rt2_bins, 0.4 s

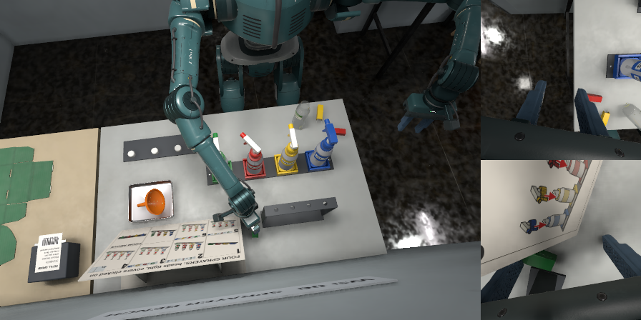R 604 -143 31, 9 5 -99, -88 -46 -10, 108. L 434 374 254, 14 -4 -99, -26 -97 0, 40. Base. Camera 749 -167 1021, -34 3 -94, 13 99 -1

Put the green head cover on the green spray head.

0 128 126 125 128 126 128 5 128 128 128 128 128 128 162 128 128 128
